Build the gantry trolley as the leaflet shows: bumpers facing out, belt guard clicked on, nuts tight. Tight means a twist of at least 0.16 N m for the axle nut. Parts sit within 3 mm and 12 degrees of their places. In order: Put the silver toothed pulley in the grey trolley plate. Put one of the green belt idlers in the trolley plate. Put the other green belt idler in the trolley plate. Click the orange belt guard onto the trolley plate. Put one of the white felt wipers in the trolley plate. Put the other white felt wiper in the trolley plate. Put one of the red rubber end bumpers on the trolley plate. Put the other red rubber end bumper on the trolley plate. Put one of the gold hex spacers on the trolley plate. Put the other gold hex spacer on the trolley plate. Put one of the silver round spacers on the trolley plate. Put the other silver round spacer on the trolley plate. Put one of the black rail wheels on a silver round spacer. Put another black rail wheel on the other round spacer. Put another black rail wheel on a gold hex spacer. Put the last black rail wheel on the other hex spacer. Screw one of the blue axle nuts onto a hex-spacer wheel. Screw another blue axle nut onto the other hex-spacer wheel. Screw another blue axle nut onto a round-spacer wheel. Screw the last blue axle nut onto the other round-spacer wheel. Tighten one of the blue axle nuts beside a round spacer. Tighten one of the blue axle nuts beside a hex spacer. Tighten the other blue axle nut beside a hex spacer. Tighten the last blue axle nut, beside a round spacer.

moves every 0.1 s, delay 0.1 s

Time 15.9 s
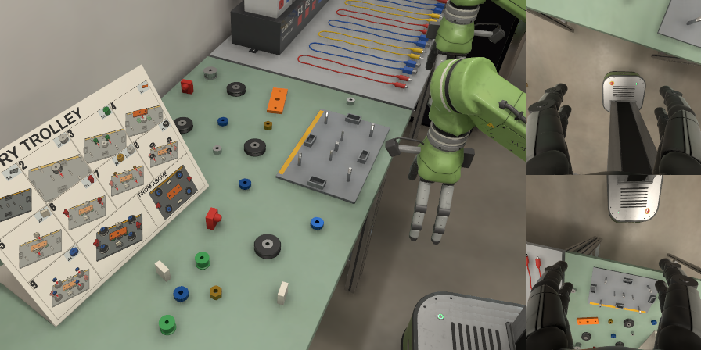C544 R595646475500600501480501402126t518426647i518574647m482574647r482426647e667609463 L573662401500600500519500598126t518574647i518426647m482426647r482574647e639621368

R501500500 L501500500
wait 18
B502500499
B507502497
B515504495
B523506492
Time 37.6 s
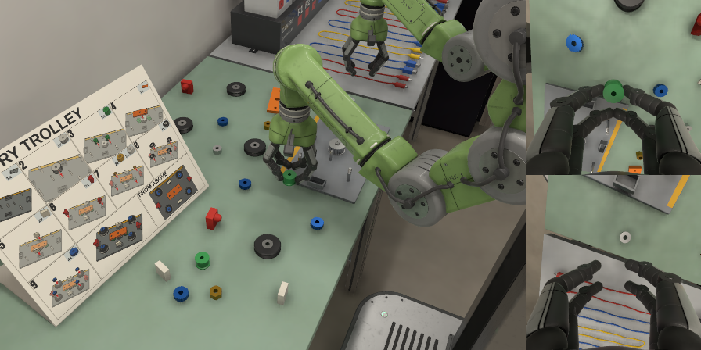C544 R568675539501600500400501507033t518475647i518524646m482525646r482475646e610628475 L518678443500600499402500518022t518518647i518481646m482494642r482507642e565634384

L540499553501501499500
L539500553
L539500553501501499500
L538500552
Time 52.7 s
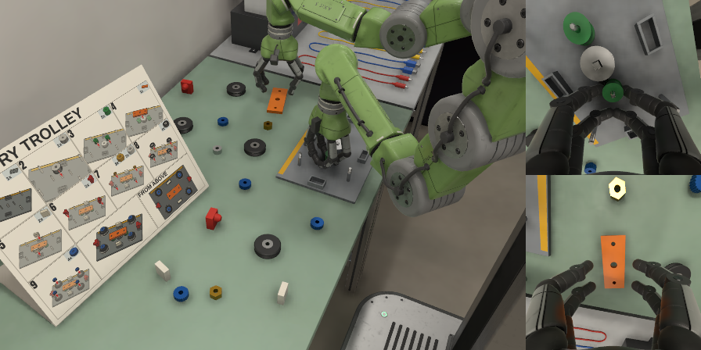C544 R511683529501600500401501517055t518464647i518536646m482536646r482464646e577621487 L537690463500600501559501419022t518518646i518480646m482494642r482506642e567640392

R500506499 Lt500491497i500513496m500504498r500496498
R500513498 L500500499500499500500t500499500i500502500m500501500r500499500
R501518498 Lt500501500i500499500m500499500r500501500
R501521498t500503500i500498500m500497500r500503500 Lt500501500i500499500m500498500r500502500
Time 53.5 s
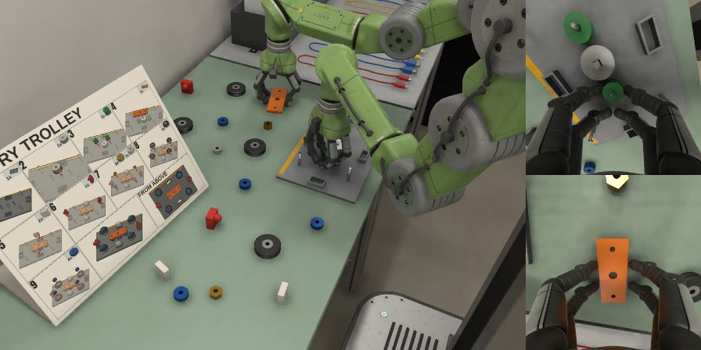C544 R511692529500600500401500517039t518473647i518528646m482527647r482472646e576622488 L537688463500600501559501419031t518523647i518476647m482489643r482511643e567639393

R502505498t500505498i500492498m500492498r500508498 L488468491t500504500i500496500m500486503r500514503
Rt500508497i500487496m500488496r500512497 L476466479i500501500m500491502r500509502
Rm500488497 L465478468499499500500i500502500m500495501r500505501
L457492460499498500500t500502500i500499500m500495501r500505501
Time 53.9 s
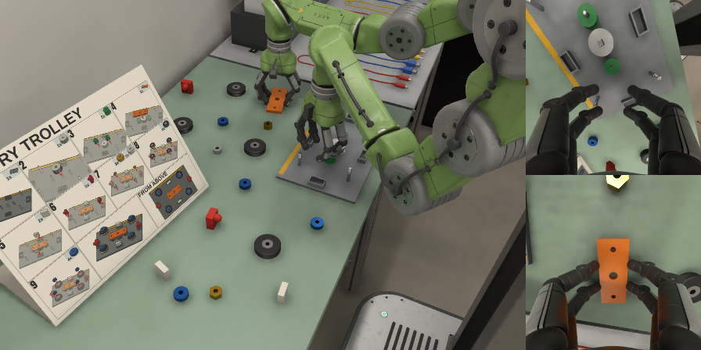C544 R511692529500600500401500517037t518474646i518527646m482527646r482473646e576622488 L530676457500600502559501420039t518527647i518472647m482476646r482524646e565639392

L453499456499498500500t500503500i500497500m500495500r500505500
L453501455499498500500r500504500
L454501455499497500500
R502502498 L454501455499497501500m500499500
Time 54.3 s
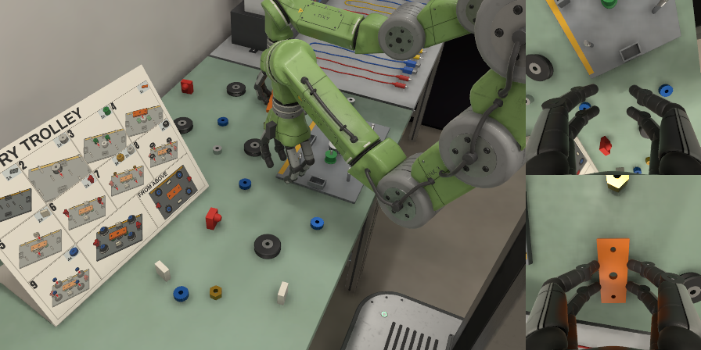C544 R511692529501600500401501517037t518474646i518527646m482526646r482473646e576622488 L508676436501600501562500422044t518530647i518470647m482471646r482530646e561638386

R503492496 L453500455499497501500
R506479493 L452499455499497501500
R512467483500501500500 L453498454499497501500
R521465469500503500500 L454497454499497501500
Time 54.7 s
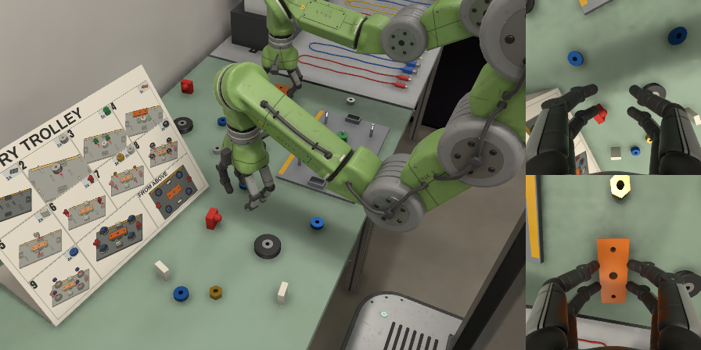C544 R512687527500600500402500517037t518474646i518527646m482526646r482473646e578623486 L489676420501600501565500424044t518530647i518470647m482470646r482530646e555637384

R529475457500506500500 L454498454499497501500
R534486450499508499500 L454499455499497501500
R534495448499509499500 L455500456
R533499448499509499500 L456501458500498501500
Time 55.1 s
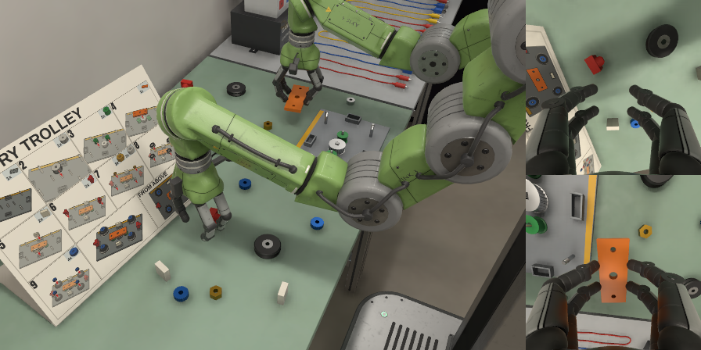C544 R526678505499600500404499528037t518474646i518527646m482526646r482473646e595630472 L467676399501600501568500427044t518530647i518470647m482470646r482530646e539632381

R534501448499509499500 L459504461500497501500
R534501449499509499500 L463507466
R532502453499508499500 L474506475
R529504459499507499500 L486503485
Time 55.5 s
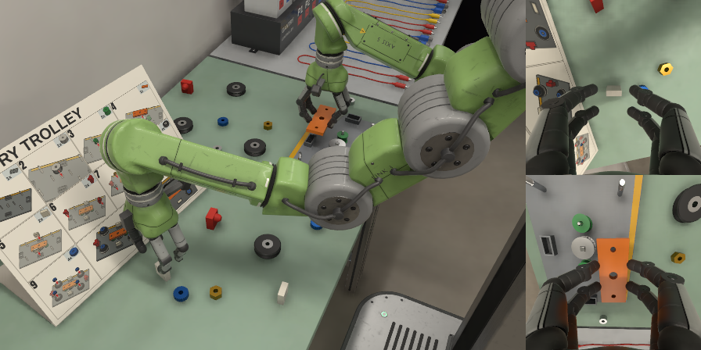C544 R538678486500600500408500539037t518474646i518527646m482526646r482473646e609633464 L452678385501600501570500429044t518530647i518470647m482470646r482530646e529628378

R522506470 L495501494
R514508482499502499500
R507505492 L501502501
R503502498 L501505501
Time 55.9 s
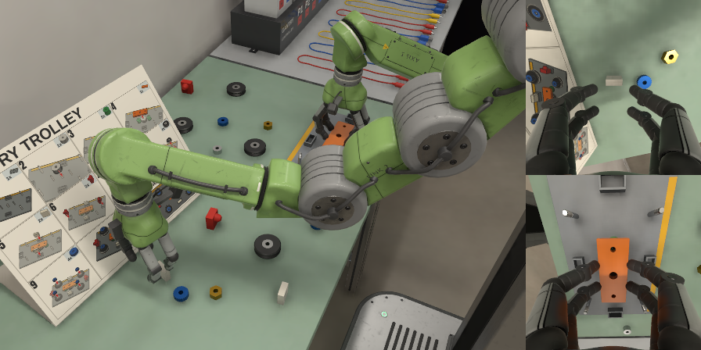C544 R546681475501600500410501544037t518474646i518527646m482526646r482473646e620635461 L450680383500600501570500429044t518530647i518470647m482470646r482530646e526626376

L500506500
L500504500
hold
hold
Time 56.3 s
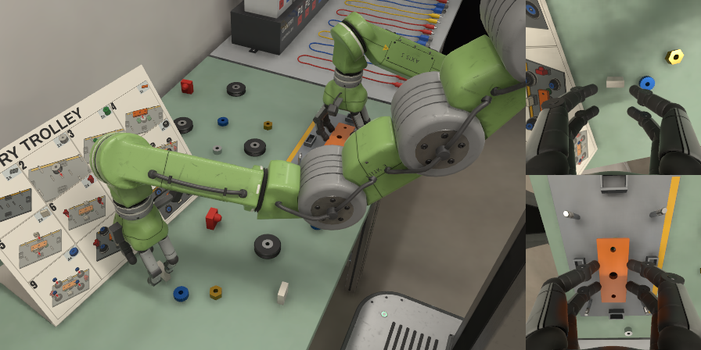C544 R546681474501600500410501544037t518474646i518527646m482526646r482473646e620635461 L449682383500600501570500429044t518530647i518470647m482470646r482530646e526626376

hold
hold
hold
L502499501
hold
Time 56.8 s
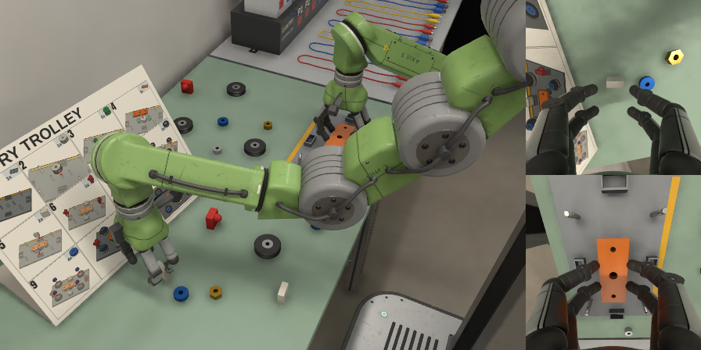C544 R546681475501600499410501544037t518474646i518527646m482526646r482473646e620635461 L449682383500600501570500429044t518530647i518470647m482470646r482530646e526626376

R501500501
hold
hold
hold
R500500501
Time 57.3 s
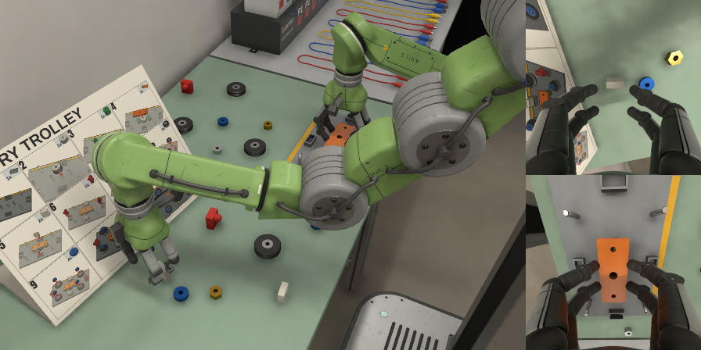C544 R546681475501600499410501544037t518474646i518527646m482526646r482473646e620635461 L450682383500600501570500429044t518530647i518470647m482470646r482530646e526626377

R499500502500499500500
R499500503
R499500503500499501500
R500501502
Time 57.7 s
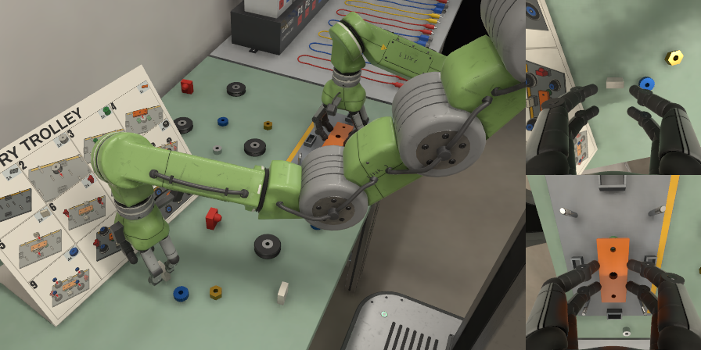C544 R545682476501600499410501543037t518474646i518527646m482526646r482473646e619635461 L450682383500600501570500429044t518530647i518470647m482470646r482530646e526626377

R501502501
R501504501
R501505501
R502505500
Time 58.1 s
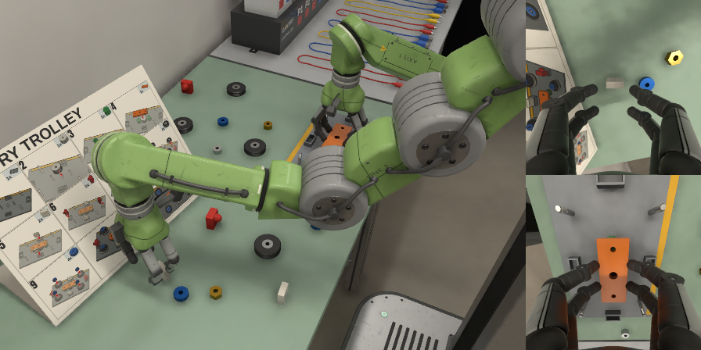C544 R545683476500600500409500542037t518474646i518527646m482526646r482473646e619635461 L450682383500600501570500429044t518530647i518470647m482470646r482530646e526626377

R502506500
R502508500
R502509500
R502510500
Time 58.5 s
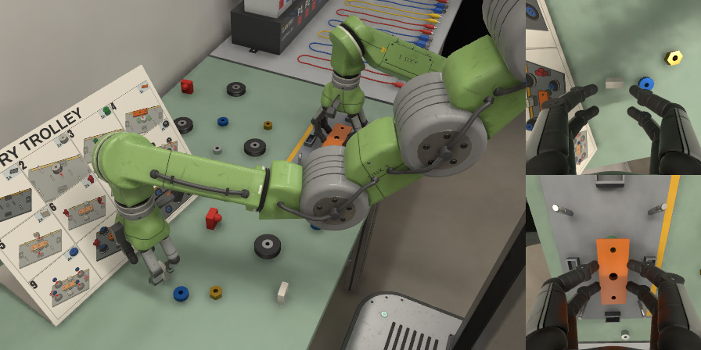C544 R545684476500600500409500542037t518474646i518527645m482526646r482473646e619635461 L450681383500600501570500429044t518530647i518470647m482470646r482530646e526626377

R502510500i500489498r500512497
R502509500
hold
Rt500508499i500489498m500489498r500511498
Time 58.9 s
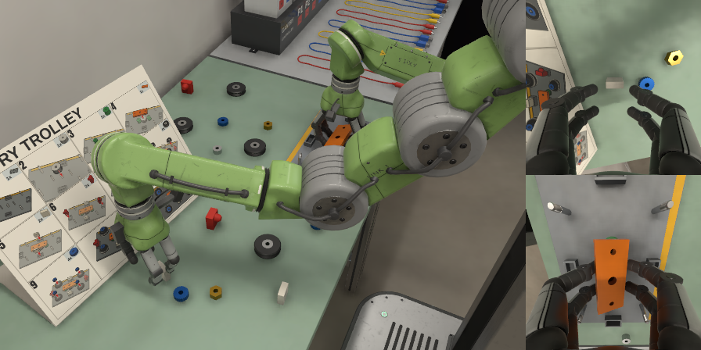C544 R545687476501600499409501542027t518478645i518521645m482520644r482480644e620636461 L450682383500600501570500429044t518530647i518470647m482470646r482530646e526626377

Rt500506499i500492498m500493499r500507499
Rt500505500i500496500m500496500r500505500
Rt500505499m500497500
R501501500t500501501i500499501m500501501r500501500
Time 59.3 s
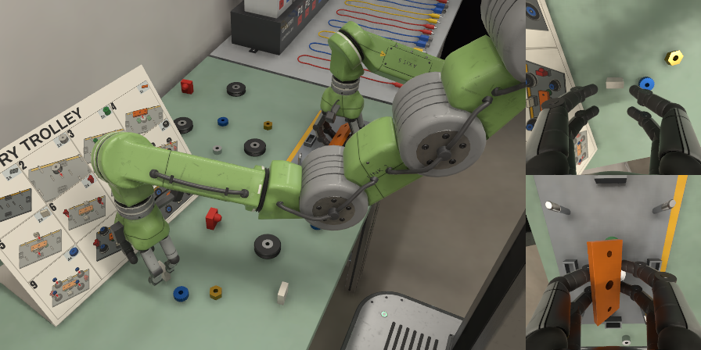C544 R545687476500600500409500542016t518484644i518516644m482514644r482485644e620636461 L450681383500600501570500429044t518530647i518470647m482470646r482530646e526626377

R501503500t500498501i500501501m500503501r500499501
Rt500497501i500502501m500504501r500497501
Rt500496501i500504501m500505501r500497501
Rt500499501i500502501m500502501r500498501
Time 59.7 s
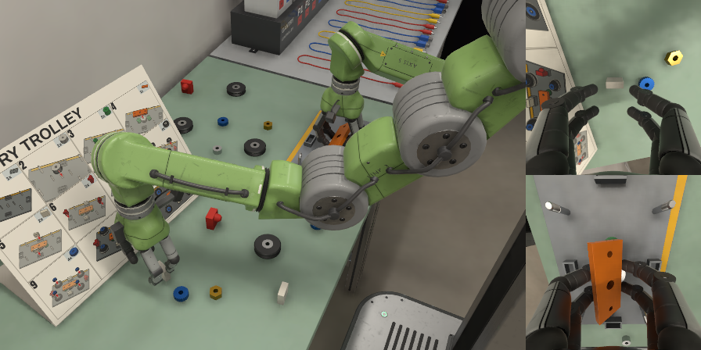C544 R545687476500600499409500542019t518483645i518518645m482517645r482483645e620636461 L450682383500600501570500429044t518530647i518470647m482470646r482530646e526626377

R502502501t500499501m500501501
Ri500501501m500501501r500499501
R502503501
R501504501
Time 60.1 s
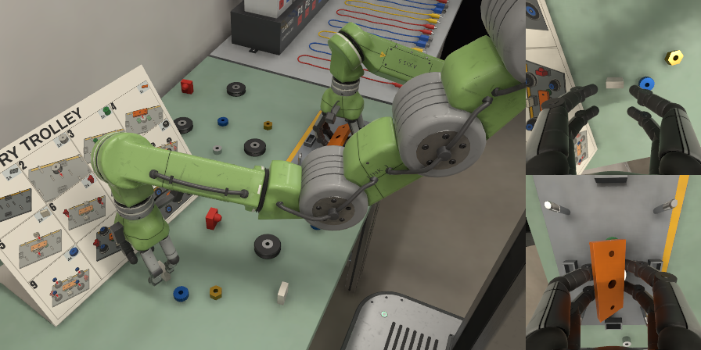C544 R545687476500600499409501542023t519481646i518520646m482519646r482481646e620636461 L450682383500600501570500429044t518530647i518470647m482470646r482530646e526626377

hold
hold
Rt500501500
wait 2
R500496500t500501500
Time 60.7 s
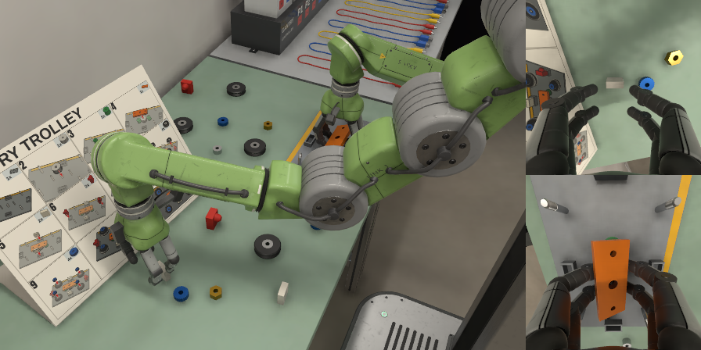C544 R545688476500600499409501542024t519480646i518520647m482519646r482481646e620637461 L450682383500600501570500429044t518530647i518470647m482470646r482530646e526626377

R500491500
R501489500r500499500
R501489500
R501489500t500498500i500501500m500502500r500498500 L501499500
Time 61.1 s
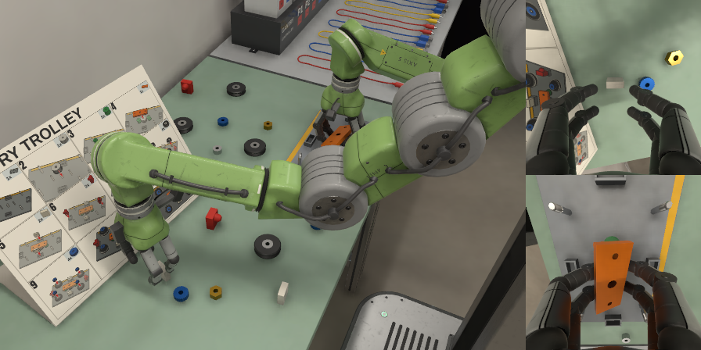C544 R545684476500600500409500542023t519481647i518520647m482519646r482480646e620636461 L450682383500600501570500429044t518530647i518470647m482470646r482530646e526626377

R502490500
R502494500
R501498500
hold
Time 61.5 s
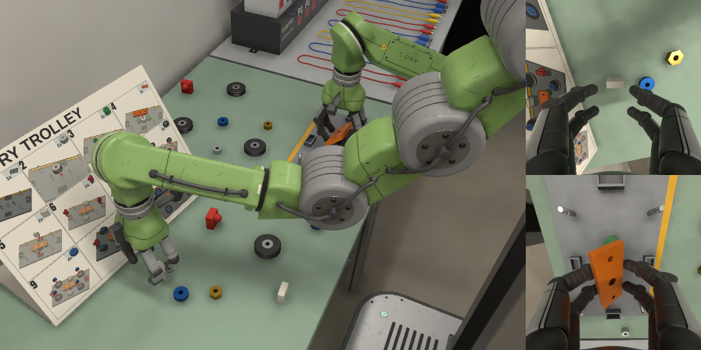C544 R545682476500600500409500542027t519478647i518521647m482521646r482479647e619635461 L450682383500600501570500429044t518530647i518470647m482470646r482530646e526626377

hold
Ri500501500m500501500r500499500
hold
R501499500500499500500t500498500i500502500m500502500r500498500
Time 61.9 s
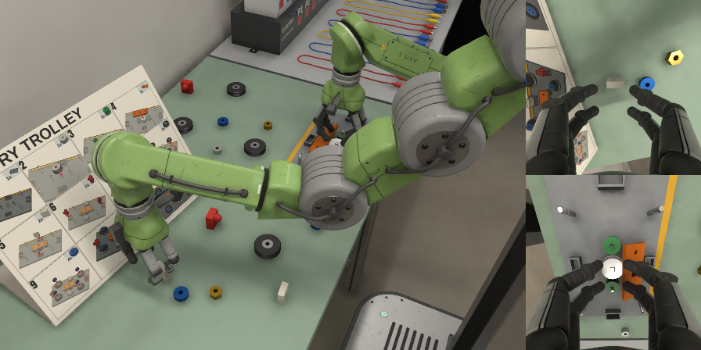C544 R545682476500600500409500542027t519479647i518522647m482522646r482478647e619635461 L450682383500600501570500429044t518530647i518470647m482470646r482530646e526626377

R500496500500490500500t500493500i500507500m500507500r500493500
R499492501500479500500t500487500i500512500m500512500r500488500
R498492502496473498500t500484500i500516500m500517500r500484500
R498496503492471496500t500483500i500518500m500518500r500482500
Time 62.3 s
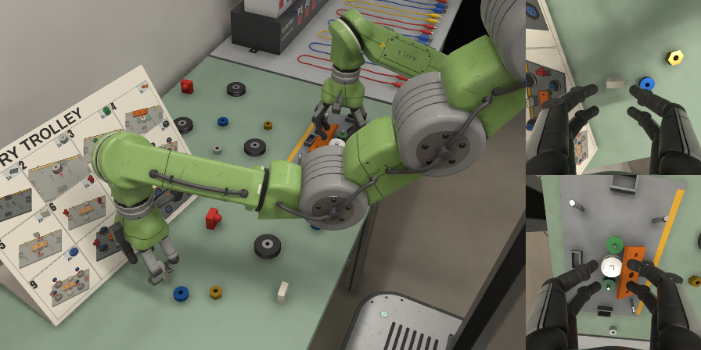C544 R544679476502600497402502517050t519466647i518532647m482532646r482468647e617633461 L450682383500600501570500429044t518530647i518470647m482470646r482530646e526626377

R497499504490471495500t500482500i500519500m500519500r500481500e481487506 Le499500500
R497500504490471495500t500482500i500519500m500519500r500481500e479485507 Le499501500
R497499503489471495500t500482500i500519500m500519500r500481500e478485508 Le499502500
R497499503489471495500t500482500i500519500m500519500r500481500
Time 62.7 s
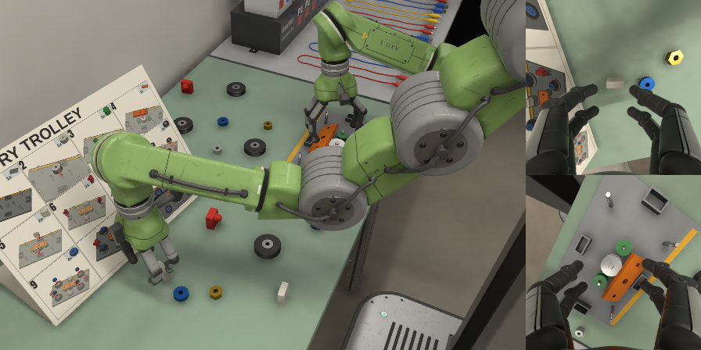C544 R543679477512598487403509478089t519447647i518552647m482552647r482448647e611629463 L450682383500600501570500429044t518530647i518470647m482470646r482530646e526627377

R497499503490470496500t500482499i500519499m500518499r500482499e475477508 Le499501500
R497500502490470496500t500491500m500513499r500487499
R498500502490471495500t500495500e473474508 Le499500499
R497500503490471495500t500497500m500502500r500498500
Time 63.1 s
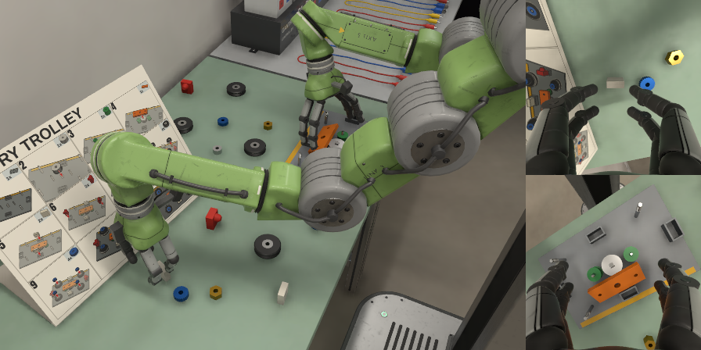C544 R541679478529594479426508433126t519428647i518574646m482574646r482426646e598617468 L450682383500600501570500429044t518530647i518470647m482470646r482530646e526627377

R497500502489470495500t500498500e471475507 Le498499500
R498500502490471495500
R500501501493481497500
R501502500
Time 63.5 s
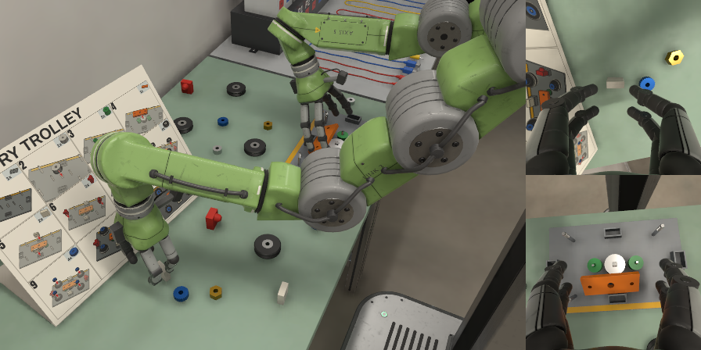C544 R540680479543588480457500410126t519426647i518574646m482574646r482426646e587609470 L449682383500600501570500429044t518530647i518470647m482470646r482530646e526627377

R502502500500499500500
hold
hold
hold
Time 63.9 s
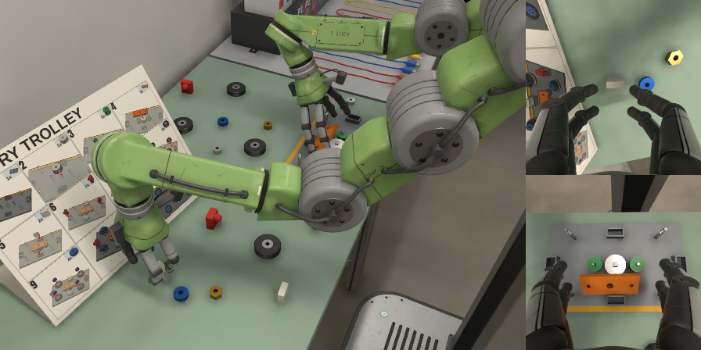C544 R540680479543588481458500409126t519426647i518574646m482574646r482426646e587609470 L450682383500600501570500429044t518530647i518470647m482470646r482530646e526627377

R501505500
R501511500
R501513500
R501512499
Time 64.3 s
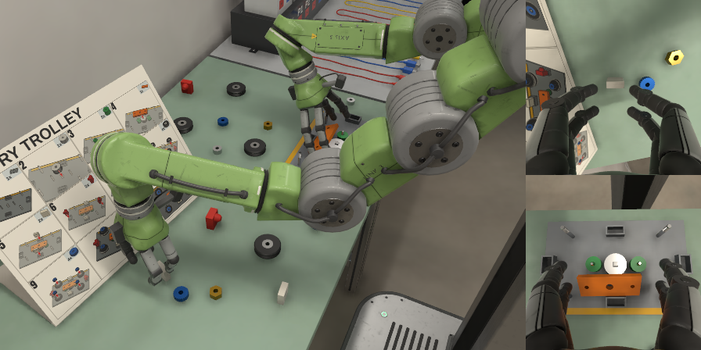C544 R540684479543588481458501409126t519426647i518574646m482574646r482426646e586612470 L450682383500600501570500429044t518530647i518470647m482470646r482530646e526627377

R501509499
R501506500
R501503500
hold
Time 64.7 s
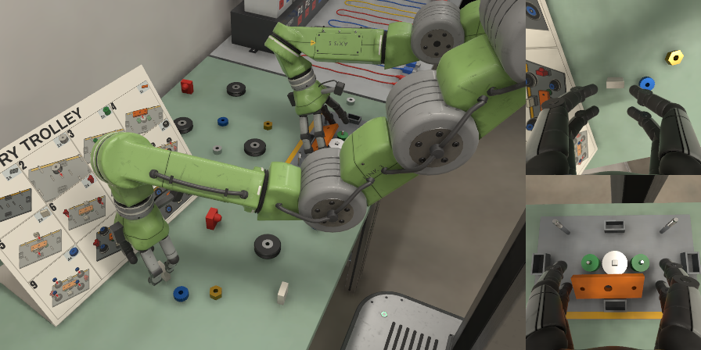C544 R540687478543588481458500409126t519426647i518574646m482574646r482426646e586614470 L450682383500600501570500429044t518530647i518470647m482470646r482530646e526627377

hold
Rt500503500i500496500m500496500r500503500
Ri500496501m500496501r500504501
Rt500508503i500488504m500488504r500512504
Rt500503500i500498500m500498500r500502500
Rt500505501i500492502m500492502r500508502
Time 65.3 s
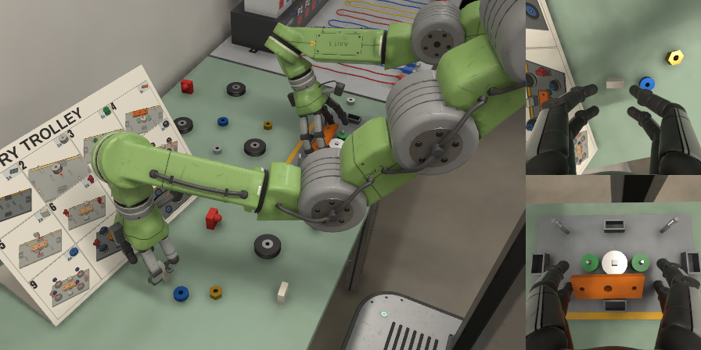C544 R540687478543588481458500409119t519431648i518567648m482567648r482433648e586614470 L450682383500600501570500429044t518530647i518470647m482470646r482530646e526627377

Rt500509502i500485503m500484503r500516503
Rt500511502i500482503m500482503r500518503
Rt500513502i500480502m500480502r500520502
Rt500510501i500484500m500479501r500521501
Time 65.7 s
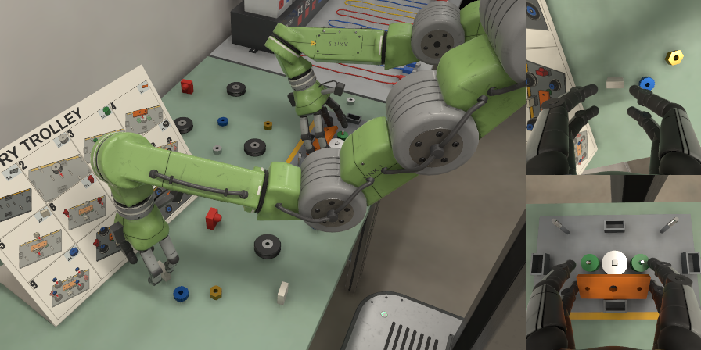C544 R540687478543588481458500409095t519442650i518552651m482559650r482440650e586614470 L450682383500600501570500429044t518530647i518470647m482470646r482530646e526627377

hold
Ri500489500m500480501r500520502
Rt500486496i500515495m500505497r500495497
Rt500492496m500509497r500492497
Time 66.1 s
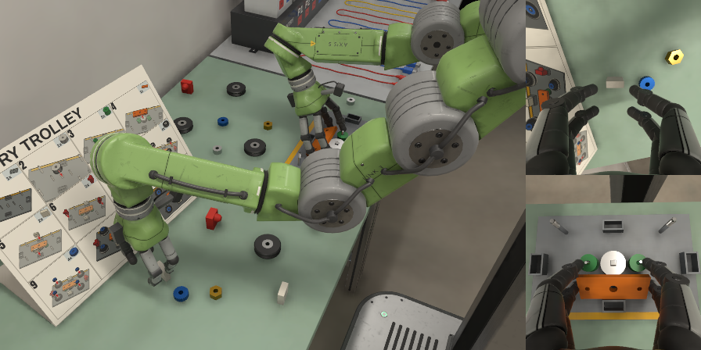C544 R540687478543588480458500409085t519449651i518550651m482559649r482440649e586614470 L449682383500600501570500429044t518530647i518470647m482470646r482530646e526627377

Rt500499497i500507498m500500499r500500499
Rt500512500i500487501m500486502r500514502
Rt500516500i500477501m500477502r500523502
Rt500510500i500487501m500486502r500514502
